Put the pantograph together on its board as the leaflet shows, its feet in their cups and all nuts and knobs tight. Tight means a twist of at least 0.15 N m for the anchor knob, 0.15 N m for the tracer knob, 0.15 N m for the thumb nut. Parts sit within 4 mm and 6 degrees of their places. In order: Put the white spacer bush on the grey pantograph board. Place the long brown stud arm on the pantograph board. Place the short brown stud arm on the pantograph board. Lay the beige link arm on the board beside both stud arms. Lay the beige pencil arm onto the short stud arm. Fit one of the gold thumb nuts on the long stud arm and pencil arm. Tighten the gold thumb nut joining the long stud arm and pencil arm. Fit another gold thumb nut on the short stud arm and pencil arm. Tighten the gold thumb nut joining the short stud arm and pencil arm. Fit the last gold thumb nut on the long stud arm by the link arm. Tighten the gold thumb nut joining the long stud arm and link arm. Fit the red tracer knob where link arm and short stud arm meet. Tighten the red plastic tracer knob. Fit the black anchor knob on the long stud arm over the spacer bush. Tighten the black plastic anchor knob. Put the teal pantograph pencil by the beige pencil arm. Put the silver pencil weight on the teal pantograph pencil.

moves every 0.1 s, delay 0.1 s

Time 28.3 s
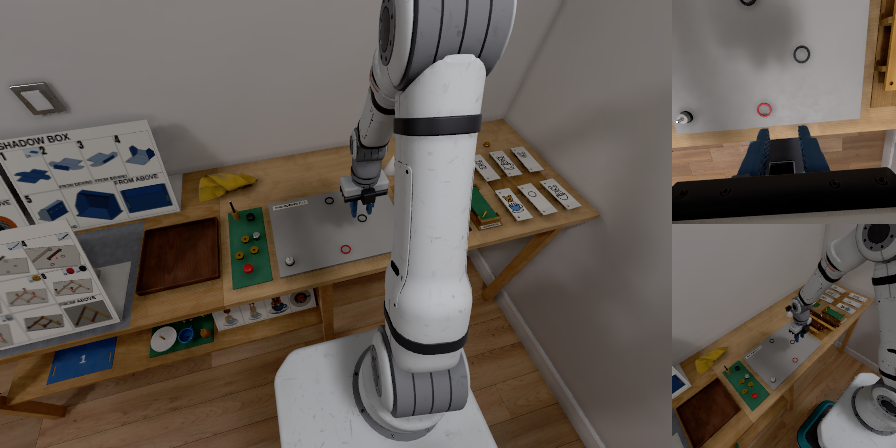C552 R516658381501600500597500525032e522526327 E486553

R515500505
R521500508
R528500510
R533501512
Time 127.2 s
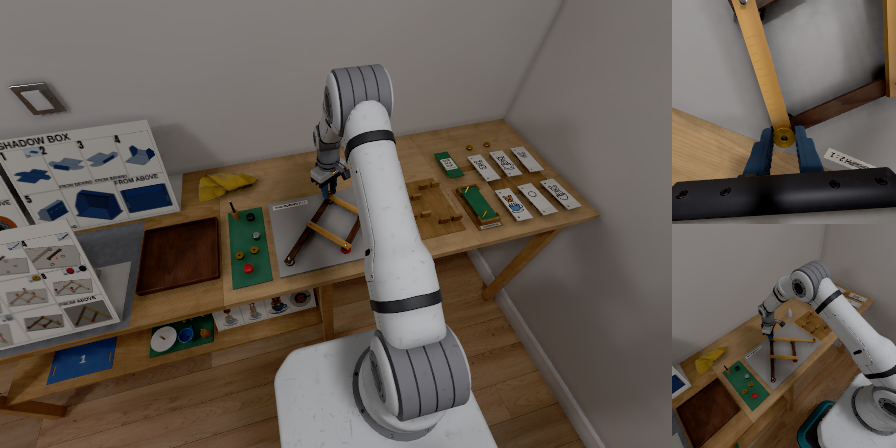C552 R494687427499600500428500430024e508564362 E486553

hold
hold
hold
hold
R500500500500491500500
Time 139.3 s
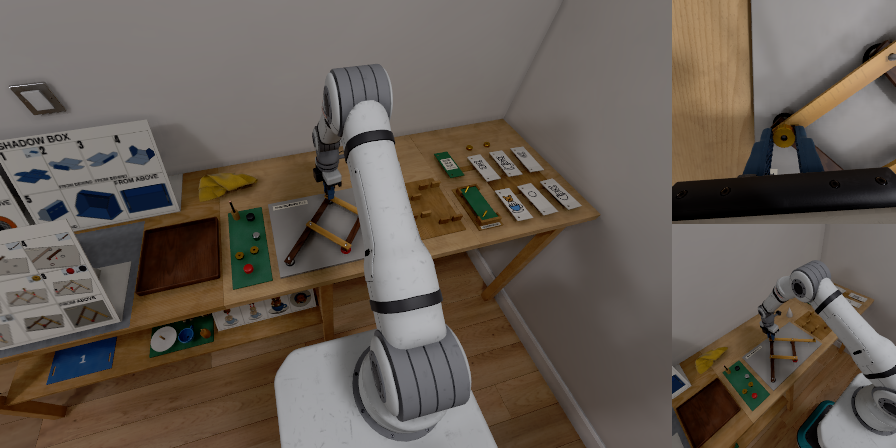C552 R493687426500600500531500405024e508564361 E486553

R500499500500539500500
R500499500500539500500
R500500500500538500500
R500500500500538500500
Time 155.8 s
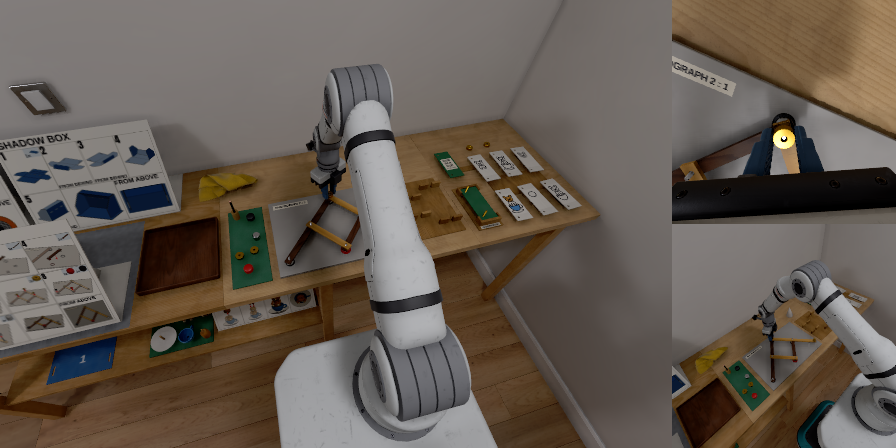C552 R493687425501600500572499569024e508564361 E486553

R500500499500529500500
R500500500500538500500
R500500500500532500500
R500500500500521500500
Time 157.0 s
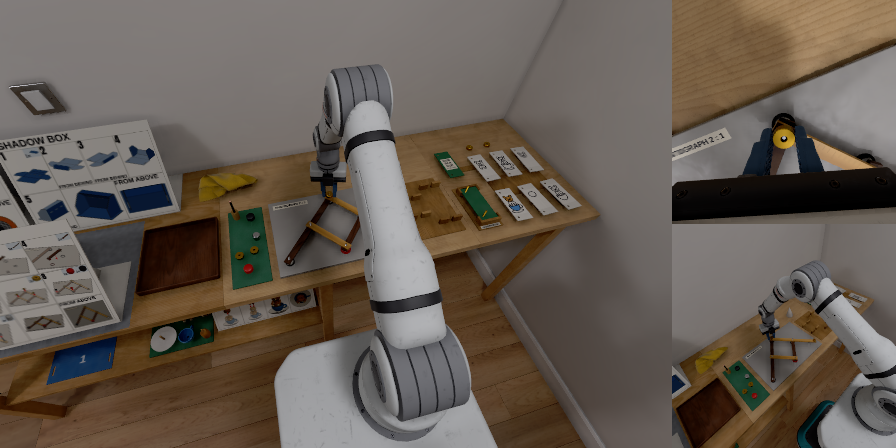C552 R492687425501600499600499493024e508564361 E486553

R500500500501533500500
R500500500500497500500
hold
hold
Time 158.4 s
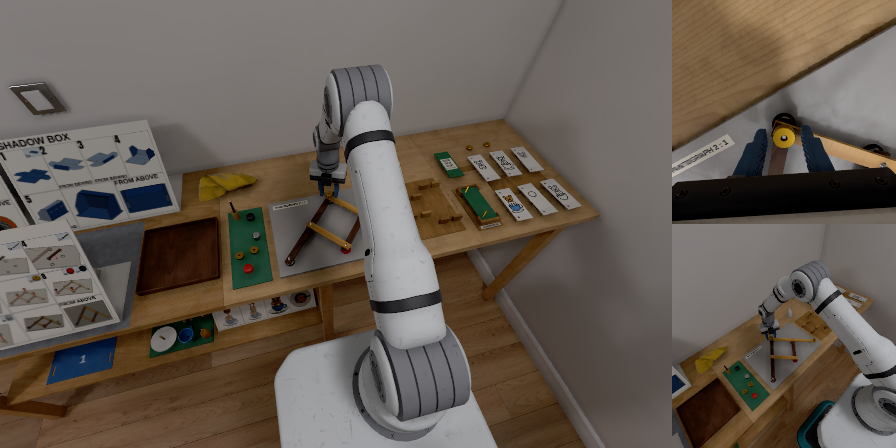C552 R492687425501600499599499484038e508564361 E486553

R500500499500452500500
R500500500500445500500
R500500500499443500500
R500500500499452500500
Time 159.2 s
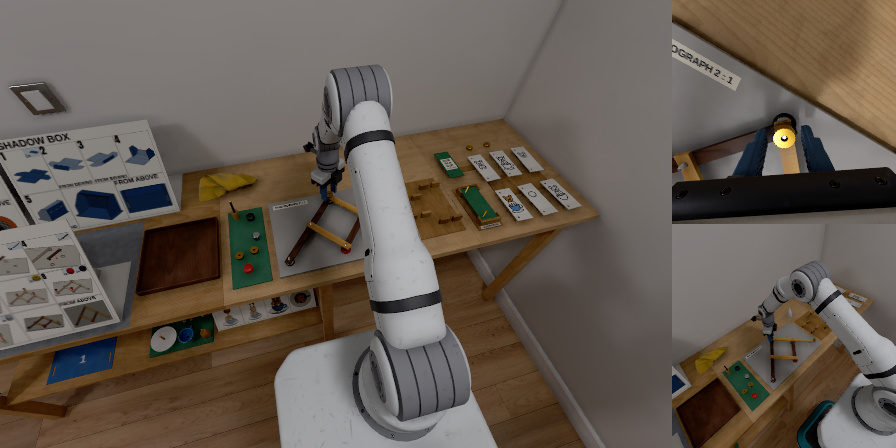C552 R493687424502600499564499577038e508564361 E486553

hold
R500499499500500500494
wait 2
R500500500500500500494
hold
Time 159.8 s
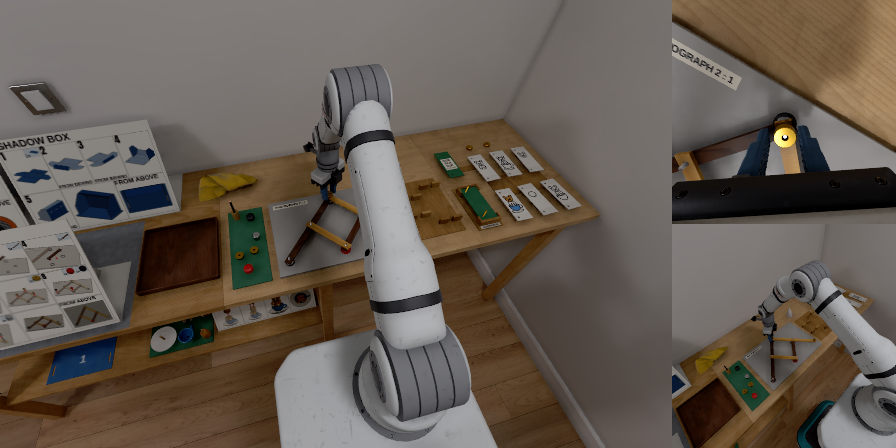C552 R493687424502600499564499577032e508564361 E486553

R500500500500500500494
hold
hold
hold
R500500500500500500494
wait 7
R500500500500502500500
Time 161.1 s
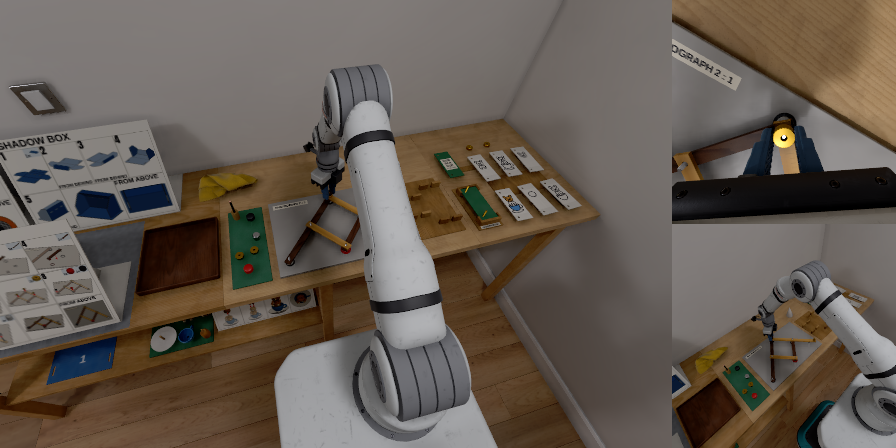C552 R493687424502600499564499577024e508564361 E486553

R500500500500506500500
R500500500500510500500
R500500500500510500500
R500500499500508500500
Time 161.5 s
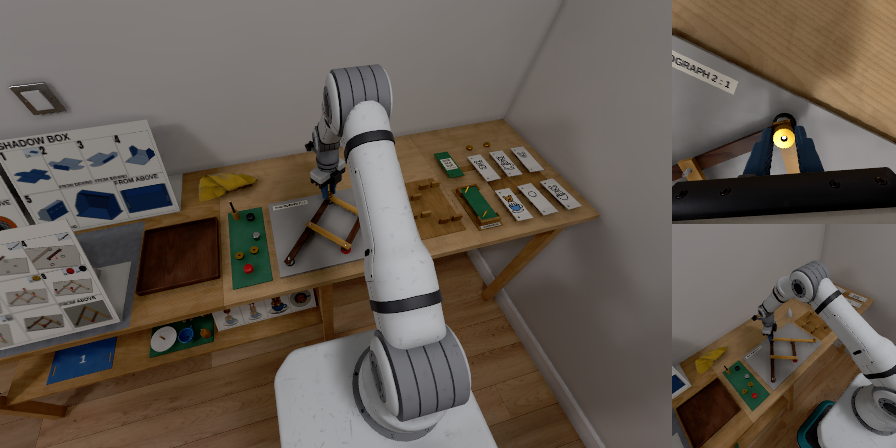C552 R493687424502600499571499571024e508564361 E486553

R500500499500506500500
R500500500500504500500
R500500500500500500500
hold
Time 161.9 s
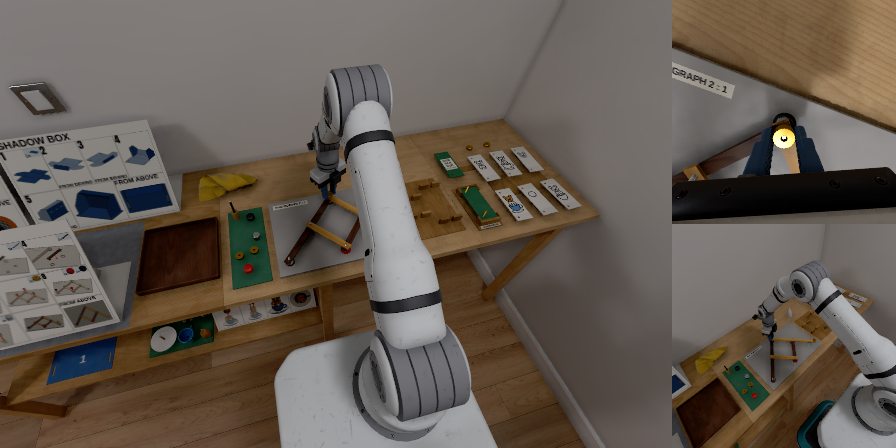C552 R493687424502600499575499566024e508564361 E486553

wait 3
R500500500500500500515
R500500500500500500514
hold
hold
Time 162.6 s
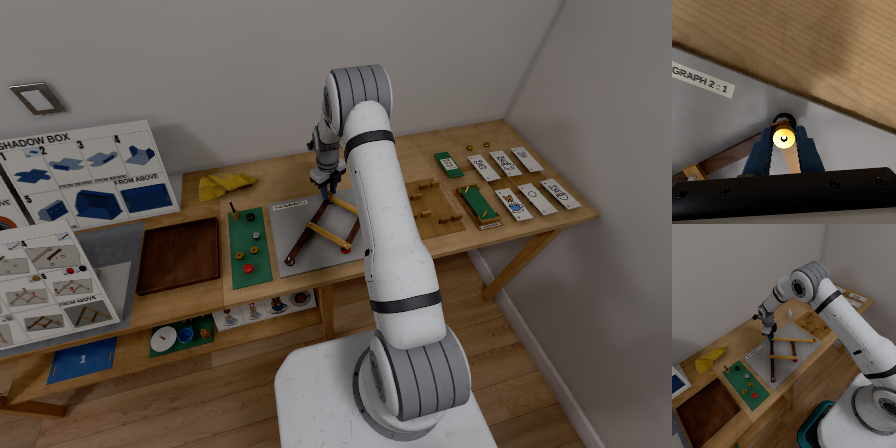C552 R493687424502600499575499566030e508564361 E486553

hold
hold
hold
R500499500500492500500
R500499500500472500500
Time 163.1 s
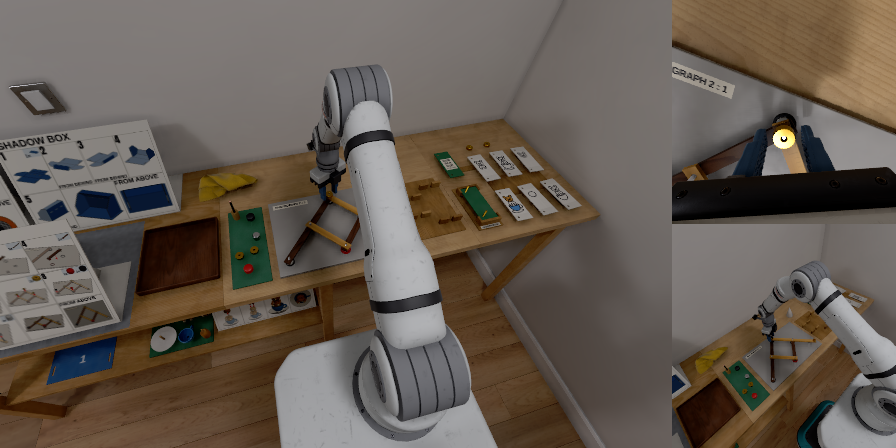C552 R493687424502600499574499567038e508564361 E486553

R500500500500454500500
R500500499500447500500
R501500499500447500500
R501499500500447500500
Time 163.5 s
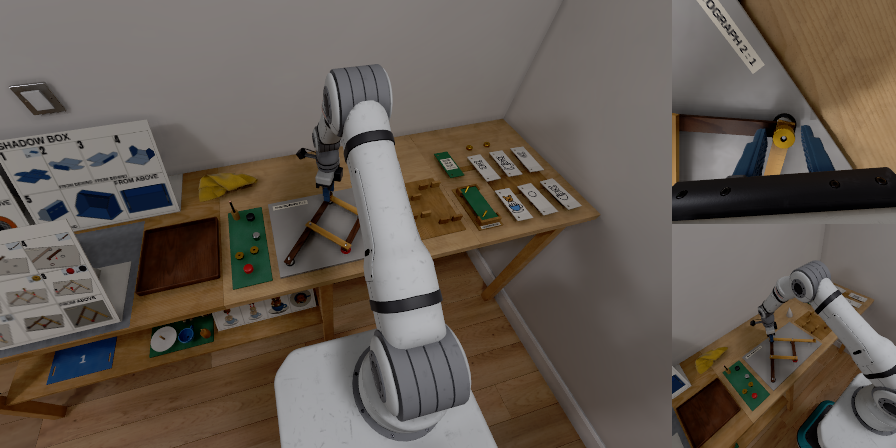C552 R493687424502600500518500598038e508564361 E486553

R500500500499455500500
R499500500500475500500
R500500500500492500500
hold
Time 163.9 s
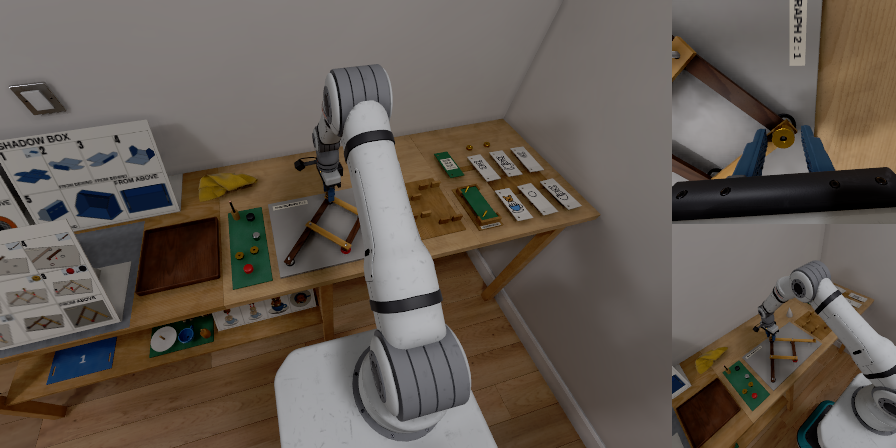C552 R494687425502600501467500594038e508564361 E486553

hold
hold
R500500499500500500462
hold
R500499500
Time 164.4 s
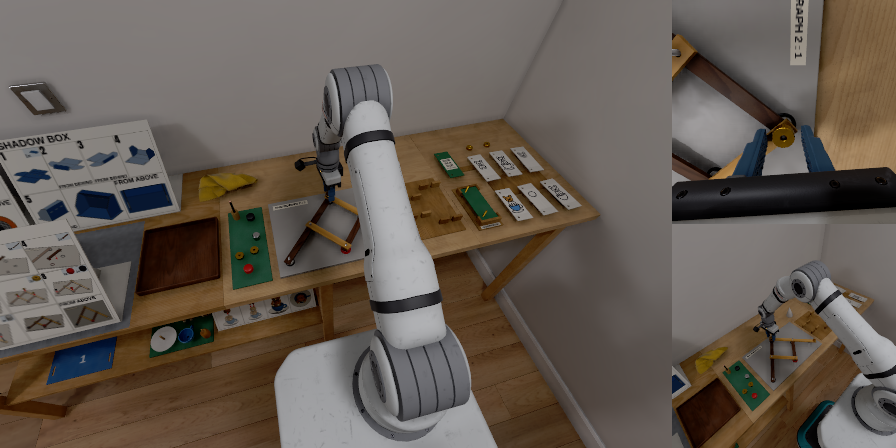C552 R494687425502600500467500594038e508564361 E486553

hold
hold
R500500500
hold
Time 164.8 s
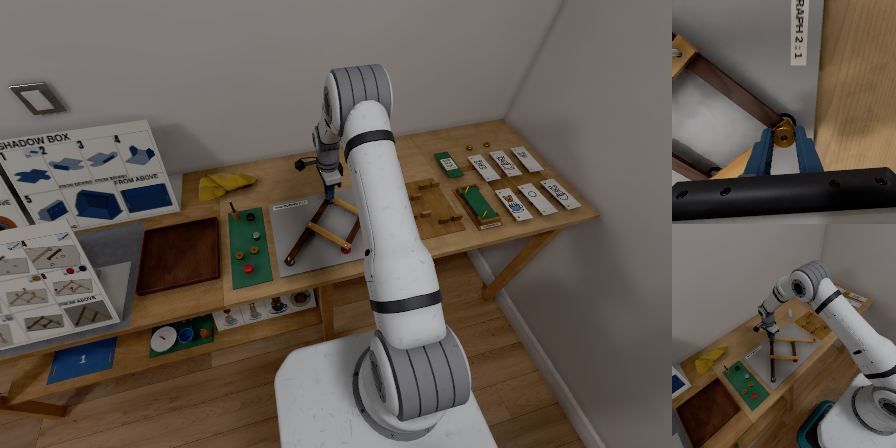C552 R494687425502600500467500594023e508564361 E486553

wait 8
R500500500500502500500
R500500500500506500500
R500500500500510500500
R500500500500510500500
R500500500500508500500
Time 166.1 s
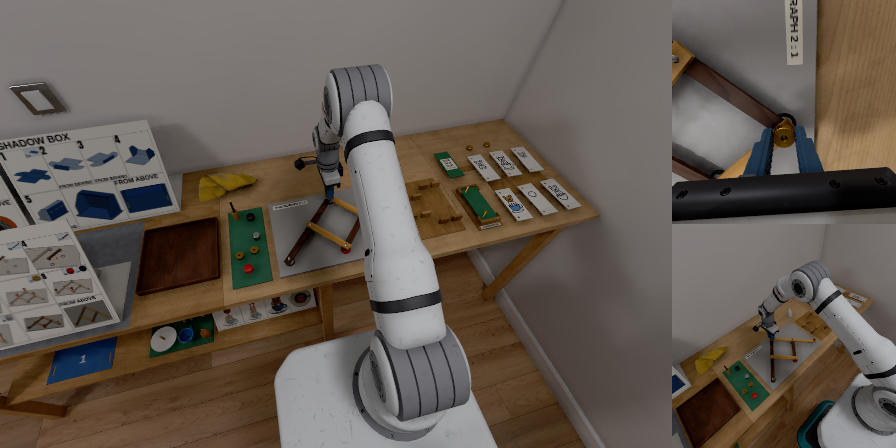C552 R494687425502600500473500596023e508564361 E486553

R500500500500498500500
hold
hold
hold
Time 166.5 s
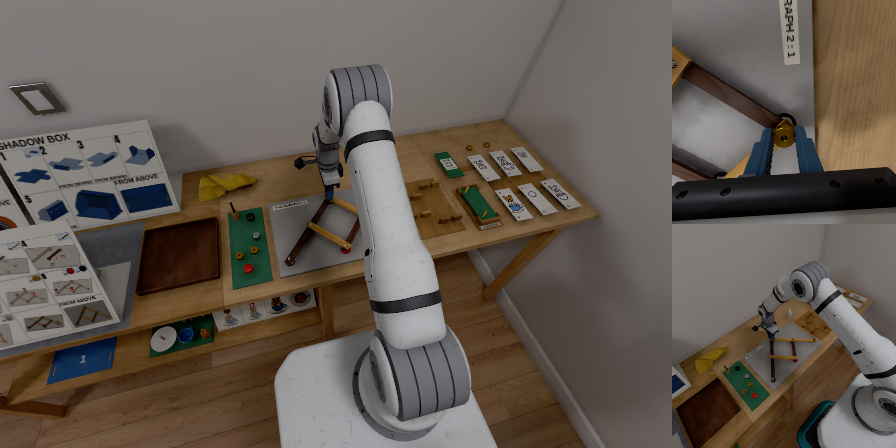C552 R494687425502600500475500597023e508564361 E486553

hold
R500500500500500500515
hold
hold
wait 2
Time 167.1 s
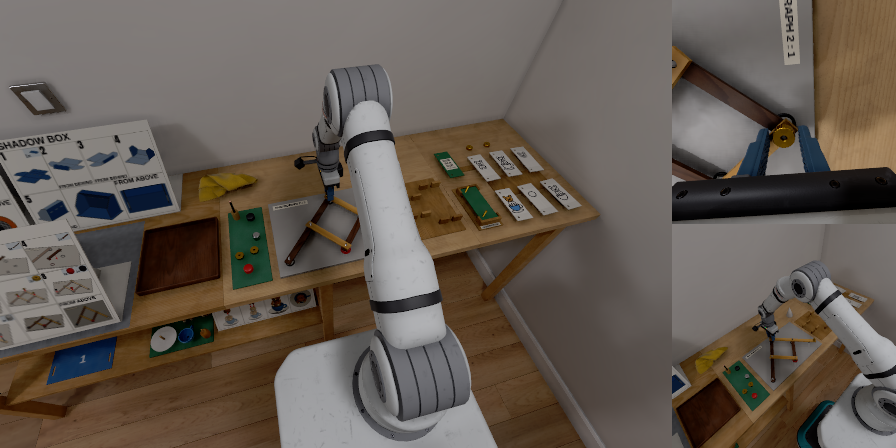C552 R494687425502600500475500597036e508564361 E486553

hold
hold
R500496499
R501491499
R501484499
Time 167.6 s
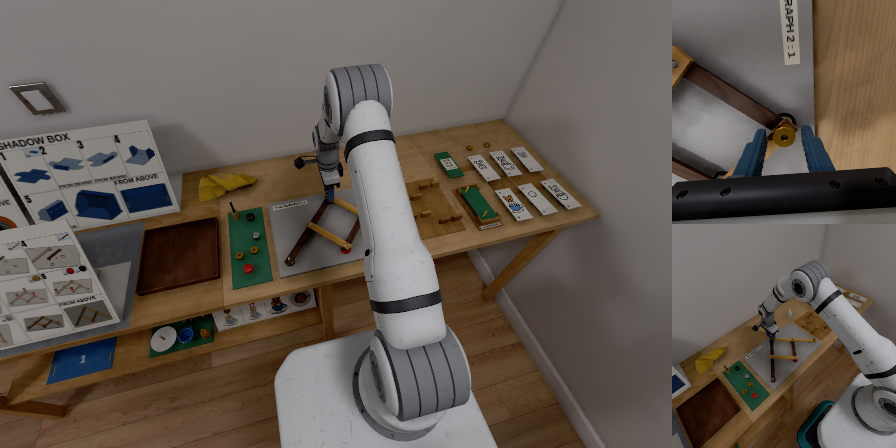C552 R494686424502600500475500597038e508564361 E486553

R499480498
R491479491500499500500
R483481484
R476489477500497500500
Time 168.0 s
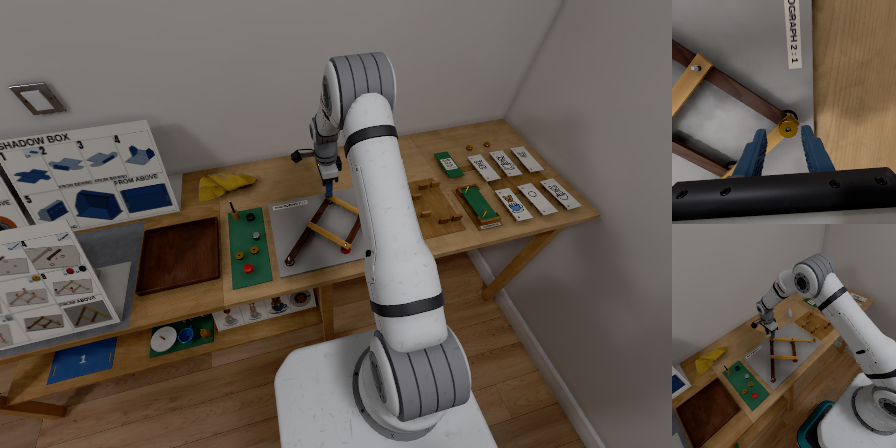C552 R492678422502600500474500597038e508558358 E486553

R473496475500495500500
R472500474500493500500
R471500474499493500500
R471499475500493500500
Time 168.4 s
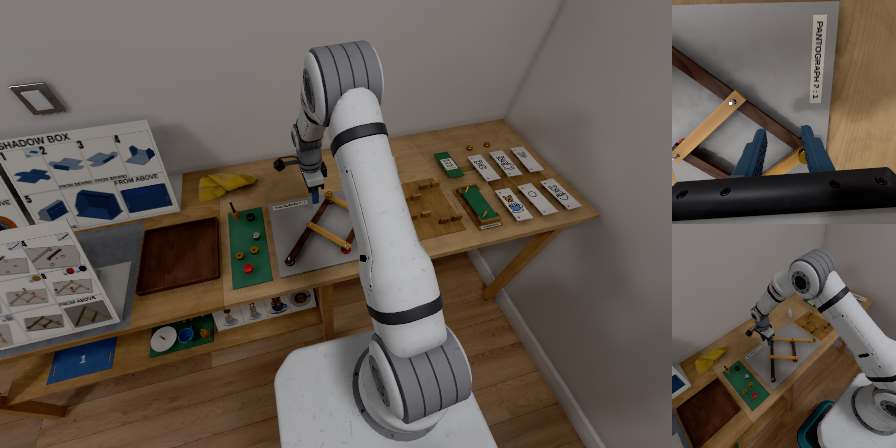C552 R481677411502600501467500594038e502553352 E486553

R472500476500493500500
R472500475500494500500
R471500475500494500500
R471500474499493500500
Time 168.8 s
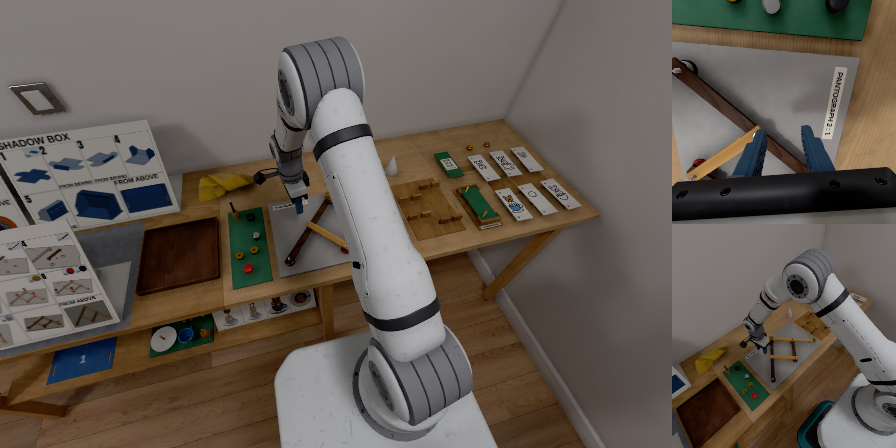C552 R468676401502600501458500591038e494550347 E486553

R471500475499493501500
R472500475500493501500
R472500475500494500500
R472500474500494500500
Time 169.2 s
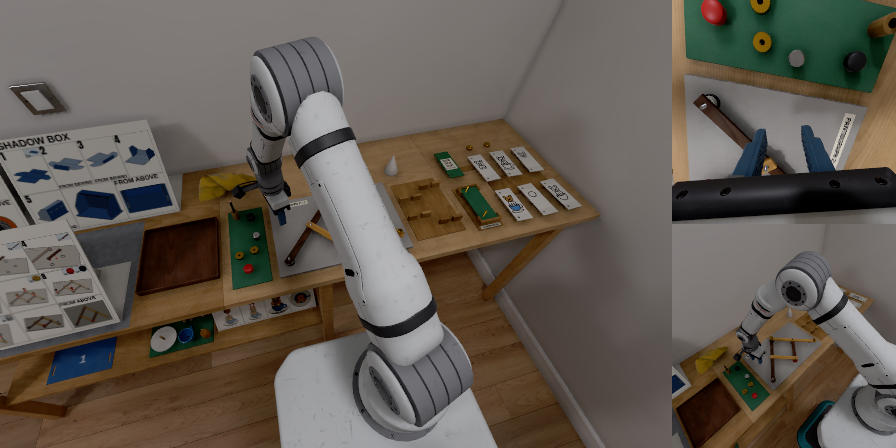C552 R456677390501600501449500586038e487548341 E486553

R472500475500493500500
R472499475500493500500
R473501475499494500500
R477509478
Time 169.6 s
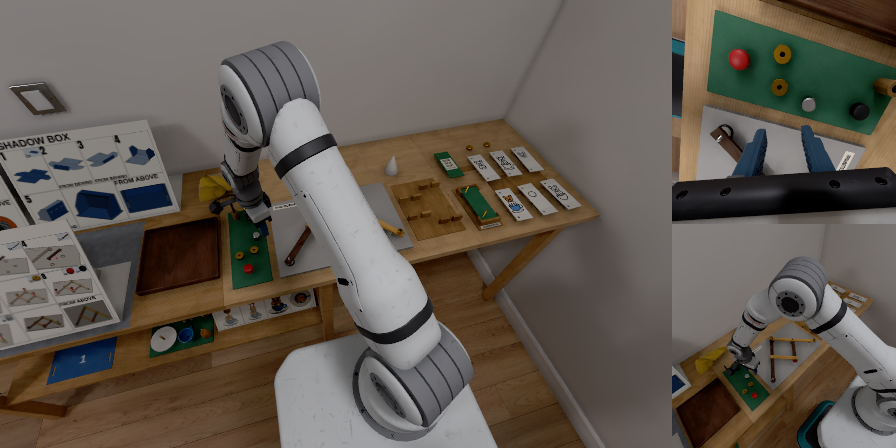C552 R444677379502600501441500581038e480547335 E486553

R483518484500499501500
R490523492
R497522497
R500516500
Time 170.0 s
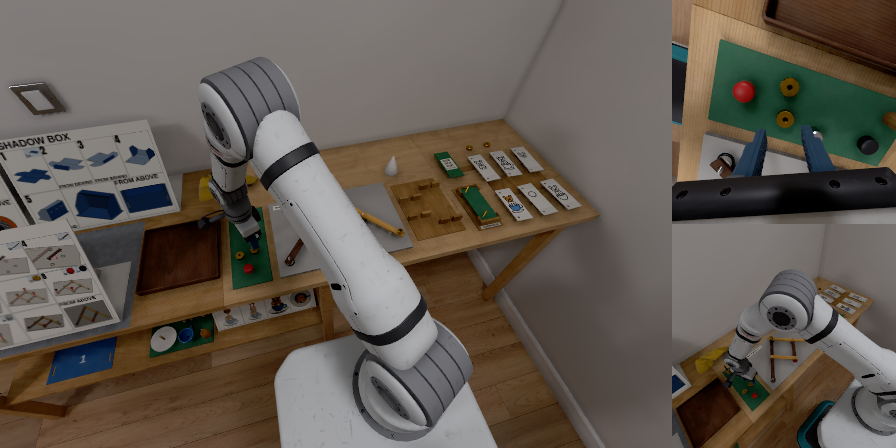C552 R438684374501600501439500579038e474551334 E486553

R500509500
R500503500
hold
hold
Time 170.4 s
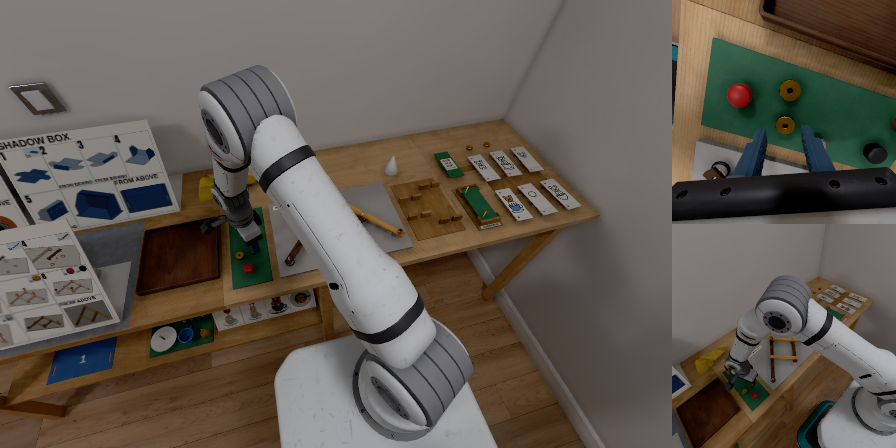C552 R438688374501600501439500579038e472554335 E486553

R500502500
R500503500
R499505501
R499508501
R500511500
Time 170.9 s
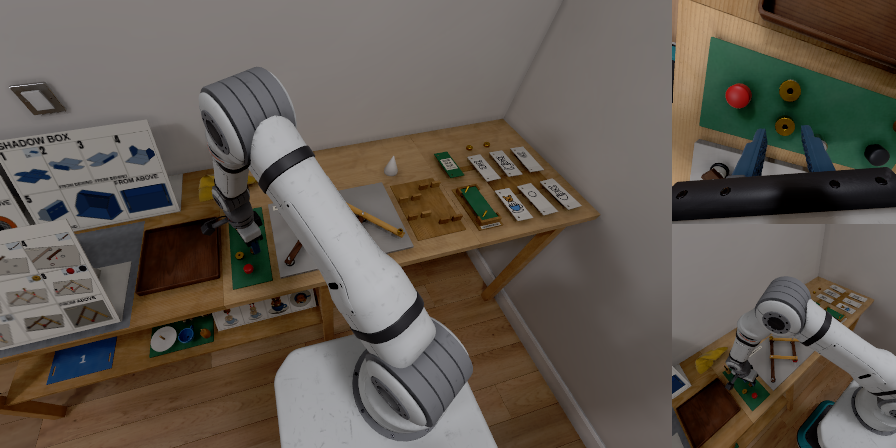C552 R438689374501600501439500579038e472555336 E486553

R500512500
R500511500
R500509500
R500505500
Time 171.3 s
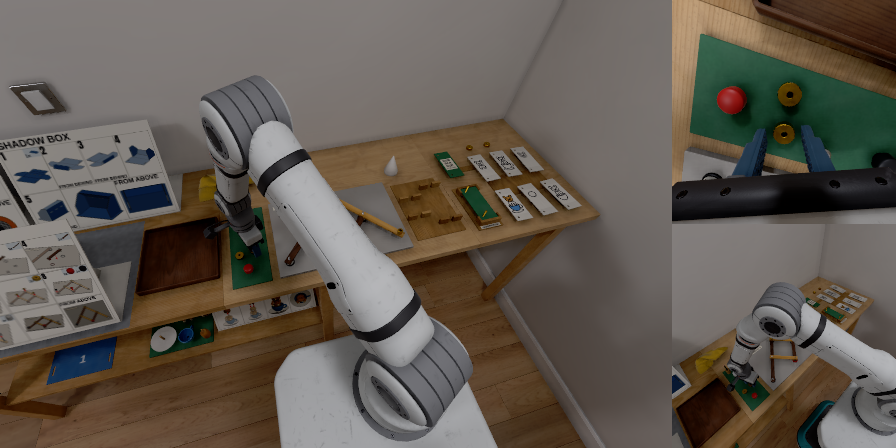C552 R438694374501600501439500579038e470558338 E486553

R500503500
hold
hold
R500500499
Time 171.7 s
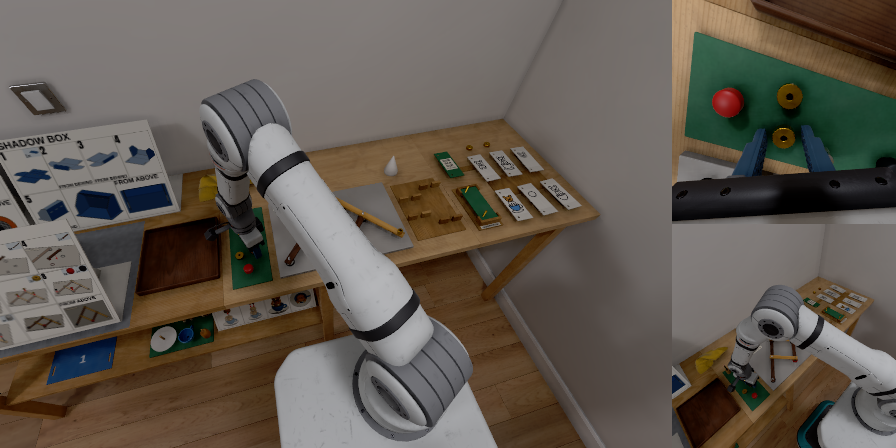C552 R438696374501600501439500579038e470560338 E486553

hold
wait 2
R500500500500500500494
hold
hold
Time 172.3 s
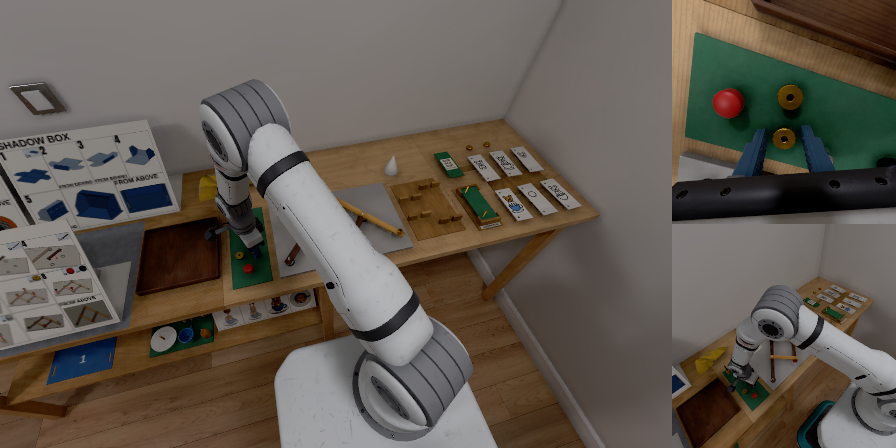C552 R438696374501600501439500579038e470560338 E486553

R500499500500500500494
hold
R500500500500500500494
hold
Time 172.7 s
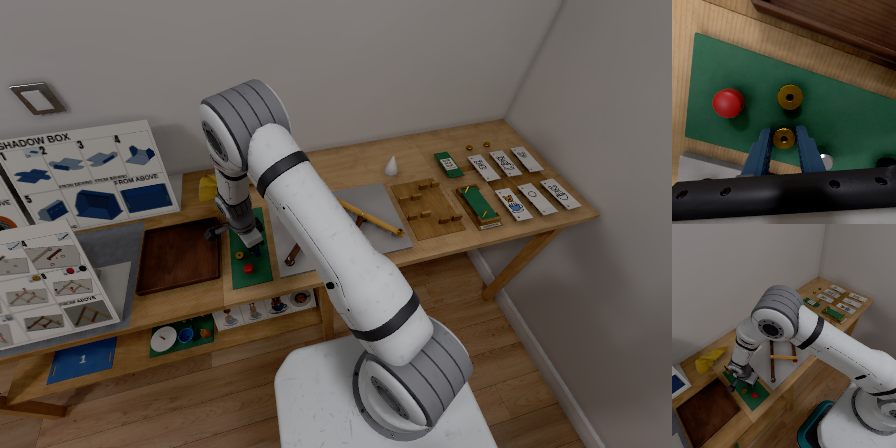C552 R438696374501600501439500579027e470560338 E486553

R500500500500500500494
hold
R500500500500500500494
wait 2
R500496500
R500492500
R500485500
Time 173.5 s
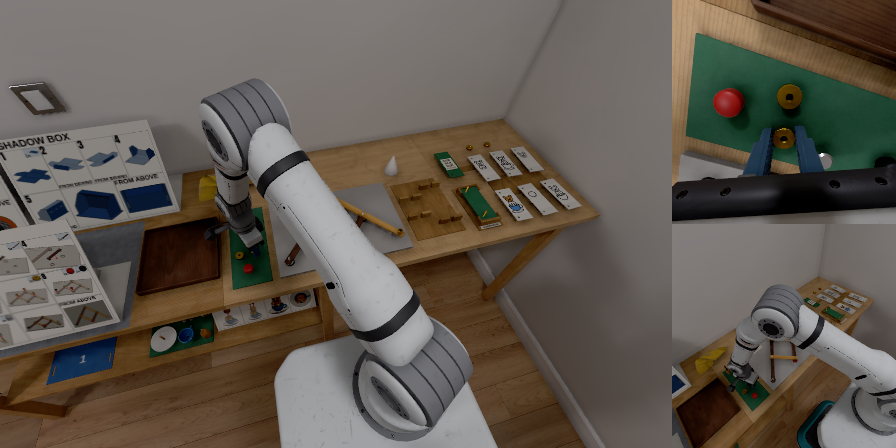C552 R438695374501600501439500579024e470559338 E486553

R501478500
R501469501
R502463501
R506463502
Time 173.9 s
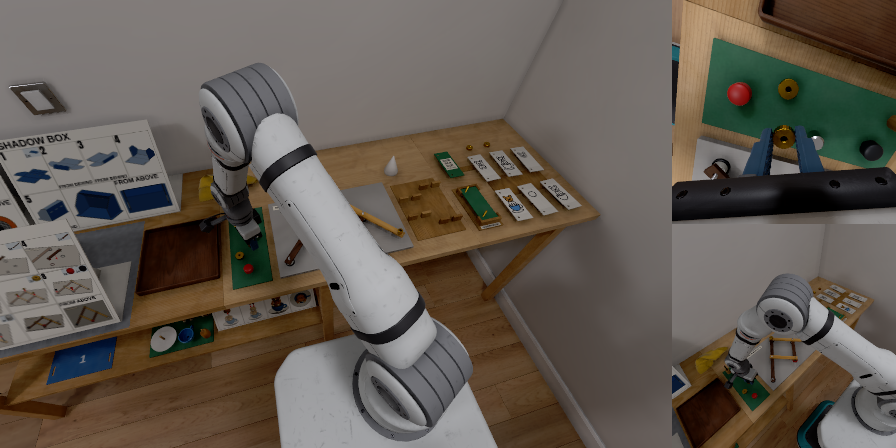C552 R438684374501600501439500579024e473553335 E486553

R513467504
R524478508
R532489512
R537496513
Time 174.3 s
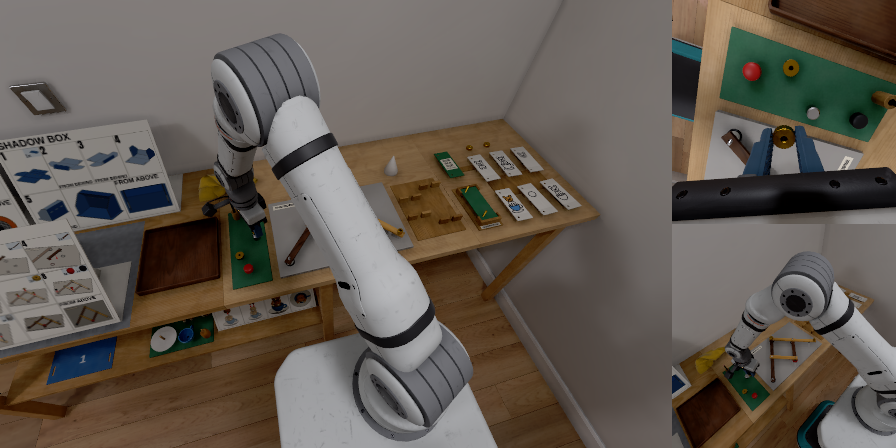C552 R445672377501600501439500579024e480544332 E486553

R537498514
R537499513
R537500513
R537500513
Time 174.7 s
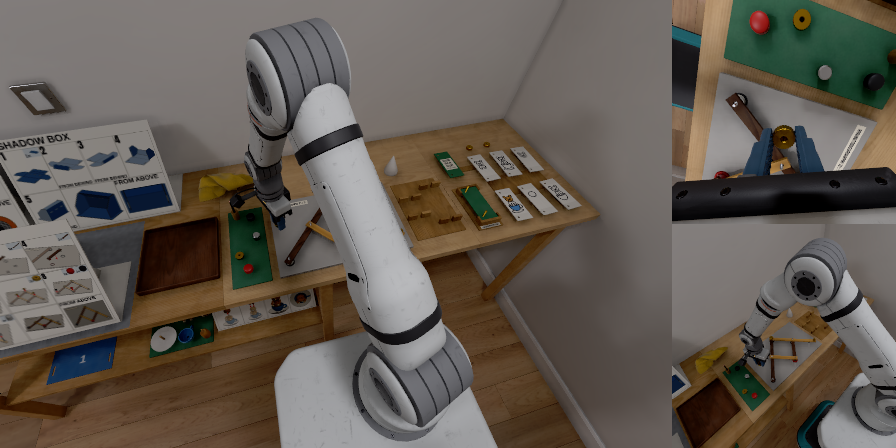C552 R461672383501600501439500579024e489541335 E486553

R537499514
R537499514
R537499514
R537500514
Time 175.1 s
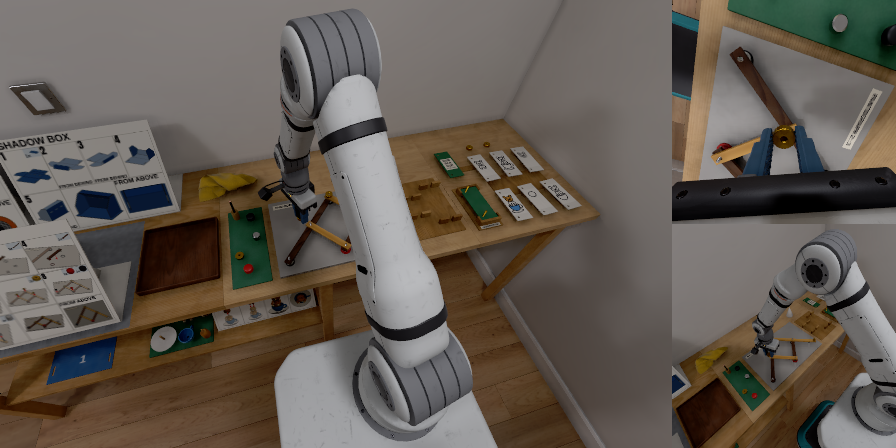C552 R477672389501600501439500579024e498540338 E486553

R536500514
R536500514
R537500513
R537500513
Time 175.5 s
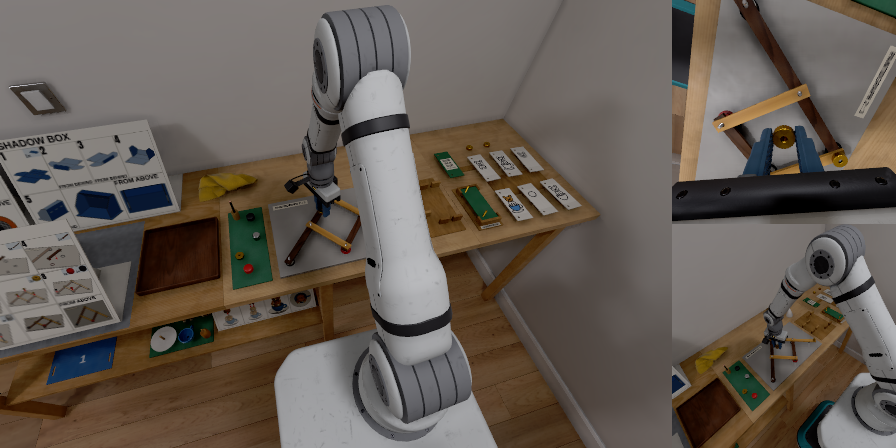C552 R492672395501600501439500579024e506540342 E486553

R537499513
R537499513
R537500513
R536501514
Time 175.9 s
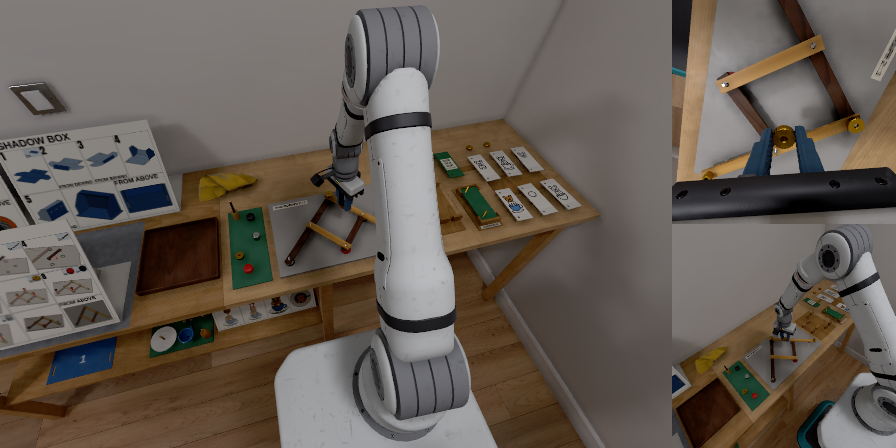C552 R508672400501600501439500579024e515540345 E486553

R533501513
R526505510
R518509507
R509510503
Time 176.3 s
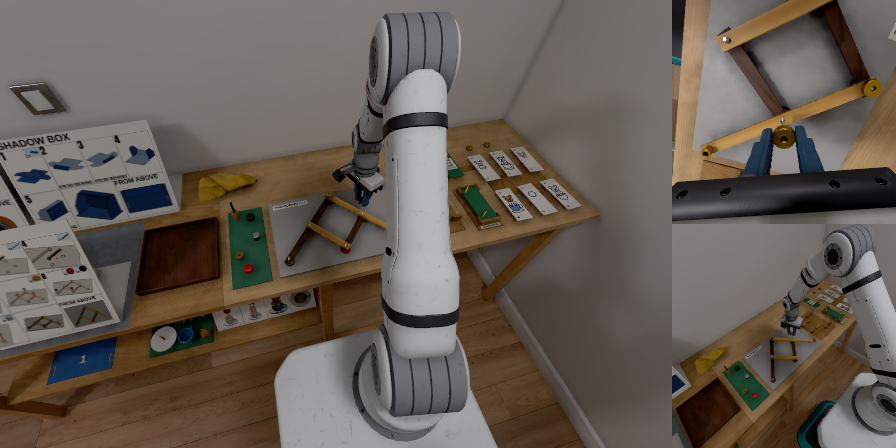C552 R521673405501600501439500579024e523543348 E486553

R502508501
R500504499
hold
hold
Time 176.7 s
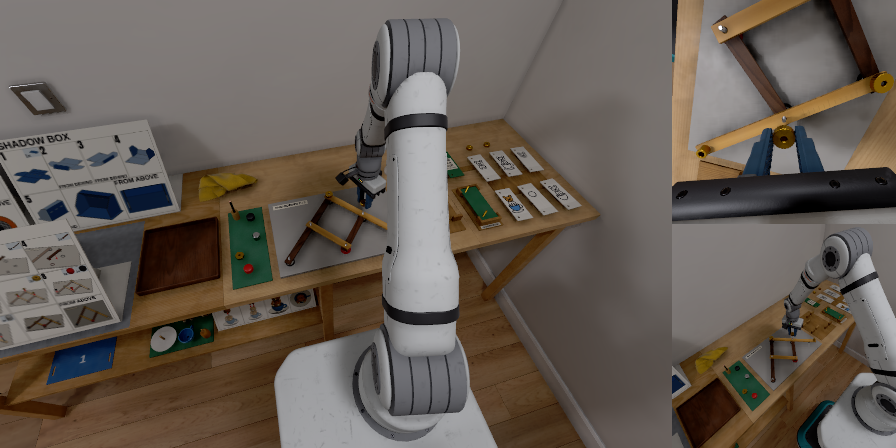C552 R522676406501600501439500579024e524545350 E486553

hold
R499501500
R499503500
R500506500
R500509500
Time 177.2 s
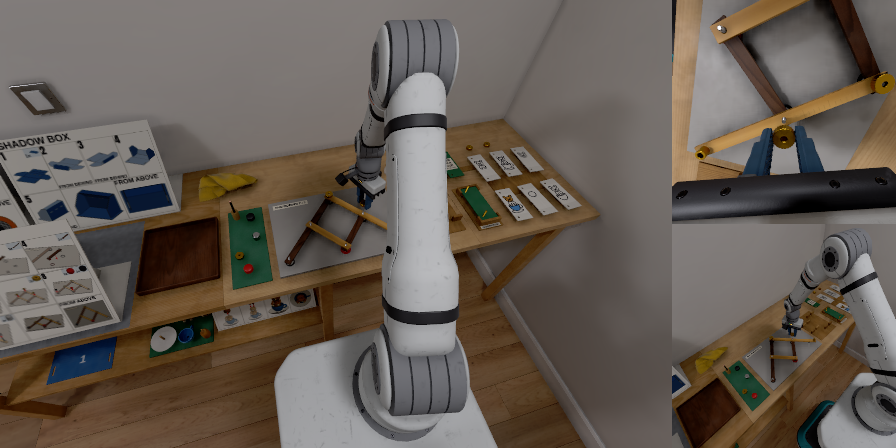C552 R522677406501600501439500579024e524545350 E486553

R500512500
R499514499
R499512499
R500509500
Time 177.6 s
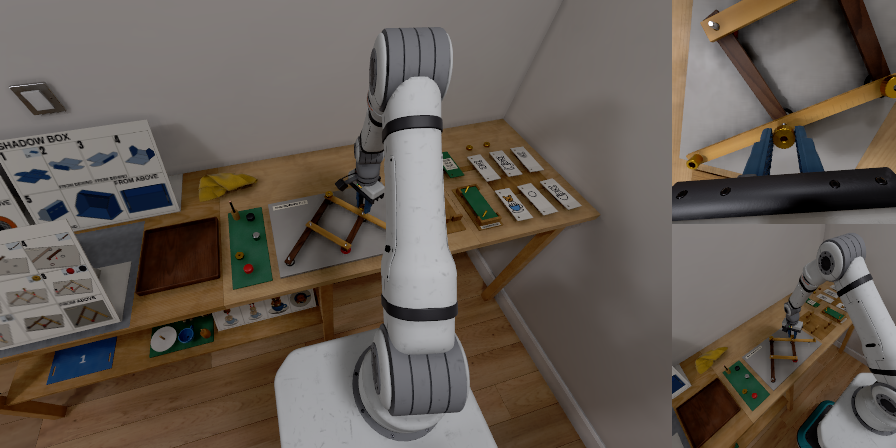C552 R522683406501600501439500579024e524548353 E486553

R500506500
R500504500
hold
hold
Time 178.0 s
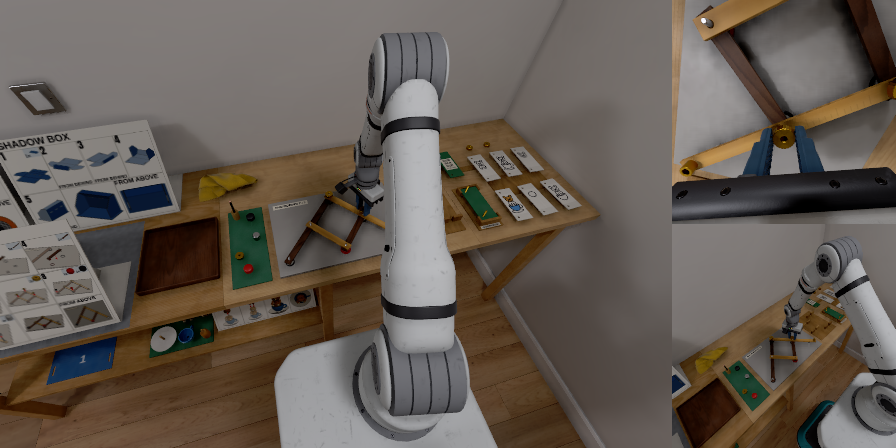C552 R522685406501600501439500579024e524550355 E486553

hold
R501500500
hold
R501501500
hold
R500501500
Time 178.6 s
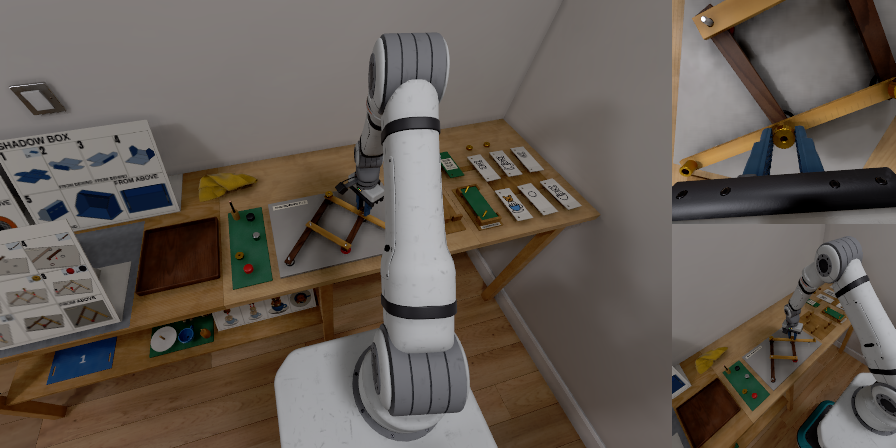C552 R522685406501600501439500579024e524551355 E486553

R500501500
R500502500
hold
R500501499
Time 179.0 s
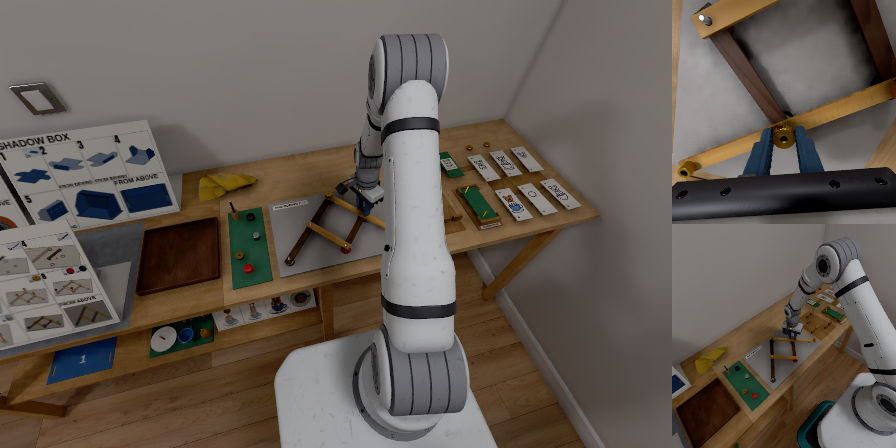C552 R522686406501600501439500579024e524551355 E486553

R500501499
R500502500
R500502500
hold
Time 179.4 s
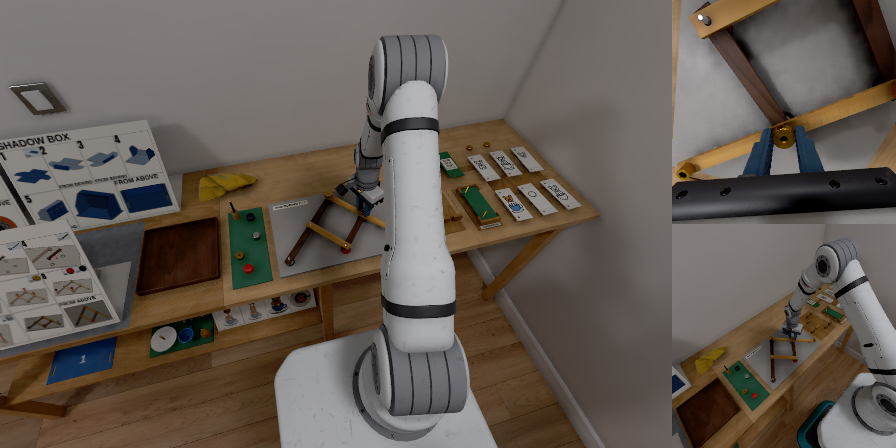C552 R522687406501600501439500579024e524551355 E486553

R500501499
R500500500
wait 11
R500500500500503500500
R500500500500509500500
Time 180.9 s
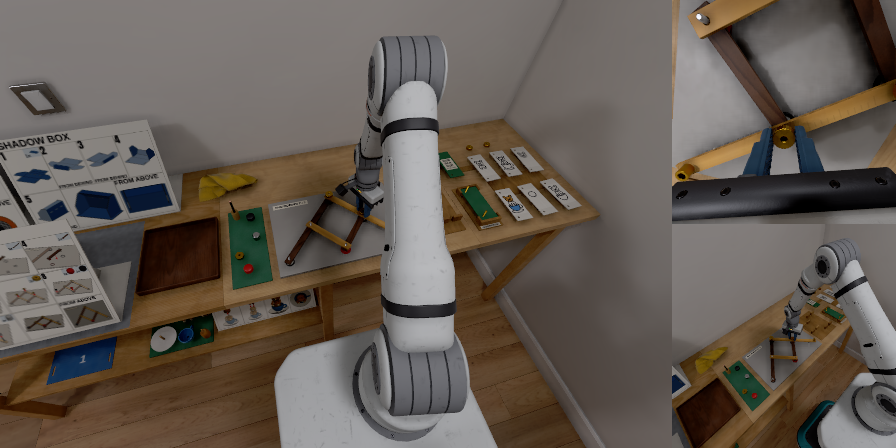C552 R522687406501600501439500579024e524552356 E486553

R500500499500513500500
R500500499500515500500
R500500500500516500500
R500500500500516500500
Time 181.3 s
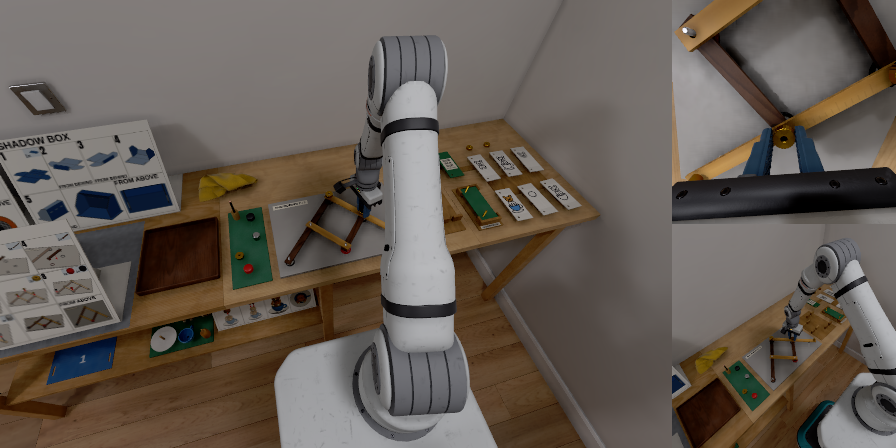C552 R522687405501600501453500588024e524552356 E486553

R500500500500516500500
R500500500500515500500
R500500500500515500500
R500500500500516500500
